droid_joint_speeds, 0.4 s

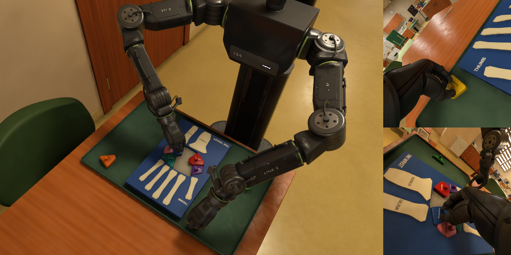R joints 89 46 -118 107 86 -24 -8, 471 -92 40, 1 4 -100, 38 93 4, 4, tips 12 32 105, 20 47 105, 5 49 106, -8 36 47, -19 35 43. L joints 85 25 -113 68 70 -33 40, 662 115 33, 0 0 -100, -94 34 0, 18, tips 12 -24 105, 20 -54 105, 5 -55 106, -9 -33 56, -18 -33 50. Torso joints 669. Base. Camera 1009 244 948, -55 -29 -78, -54 84 6

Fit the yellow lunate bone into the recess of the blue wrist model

[0.00, 0.00, 0.00, 0.00, 0.00, 0.00, 0.00, 0.91, 0.002, -0.035, 0.010, 0.003, 0.022, 0.006, 0.000, 0.027, 0.011, 0.000, 0.000, 0.000, 0.000, 0.000, 0.000, 0.00, 0.00, 0.00, 0.00, 0.00, 0.00, 0.00, 0.97, 0.000, -0.024, 0.000, 0.000, 0.021, 0.000, 0.000, 0.025, 0.001, 0.000, 0.000, 0.000, 0.000, 0.000, 0.000, 0.000, 0.000, 0.000, 0.000]
